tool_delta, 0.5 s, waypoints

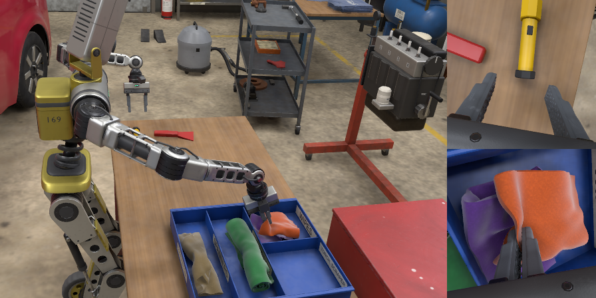R 231 1078 1440, 34 93 9, 91 -35 22, 4. L -312 1013 2120, 9 93 -36, -97 1 -23, 60. Base. Camera 1130, 4 49 87, 100 -7 0

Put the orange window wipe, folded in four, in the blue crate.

R504494508503500500499 L500500500500500500501 B500500500
